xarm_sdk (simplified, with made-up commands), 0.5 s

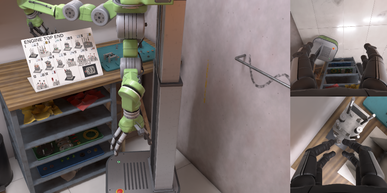R 598 -511 1003, -19 -32 -93, -92 39 5, 18, tips 18 -17 147, 18 17 147, -18 17 146, -18 -17 147. L 97 468 924, 0 0 -100, 93 37 0, 126, tips 18 74 147, 18 -74 147, -18 -74 147, -18 74 147. Base. Camera 159 1439 1782, -10 -84 -54, -99 10 2
right.set_servo_cartesian([597.8, -511.2, 1003.2, 176.8, -21.4, -112.1])
right.set_gripper_position(123)
right.move_thumb(18.4, -17.1, 146.7)
right.move_index(18.4, 17.1, 146.7)
right.move_middle(-18.4, 16.5, 146.4)
right.move_ring(-18.4, -16.7, 146.5)
left.set_servo_cartesian([96.6, 468.5, 924.1, 180.0, 0.1, 111.8])
left.set_gripper_position(850)
left.move_thumb(18.4, 74.0, 146.6)
left.move_index(18.4, -74.1, 146.5)
left.move_middle(-18.4, -74.1, 146.5)
left.move_ring(-18.4, 74.1, 146.5)
base.move(0.0, 0.0, 0.0)

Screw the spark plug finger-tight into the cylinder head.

right.set_servo_cartesian([587.5, -511.4, 1015.5, 178.3, -4.6, -86.9])
right.set_gripper_position(124)
right.move_thumb(18.4, -17.5, 146.7)
right.move_index(18.4, 17.2, 147.3)
right.move_middle(-18.4, 16.3, 146.4)
right.move_ring(-18.4, -16.5, 146.6)
left.set_servo_cartesian([95.8, 468.2, 924.2, 180.0, 0.1, 111.8])
